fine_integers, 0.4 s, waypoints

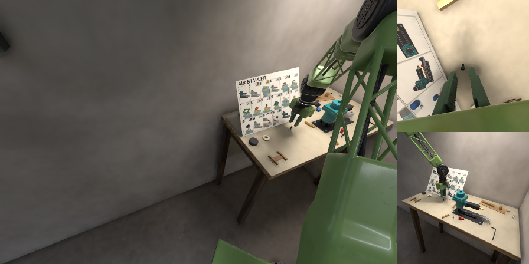R 881 22 45, 0 0 -100, -69 -72 0, 26. Base. Head 23 45. Camera 14 227 692, 65 28 -71, 40 -92 0
88079,2168,4460,-29125,11775,54,2570,0,0,0,4075,7835

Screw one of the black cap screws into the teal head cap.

88037,2141,1395,-29129,11774,64,2571,-8,3,1,4075,7835
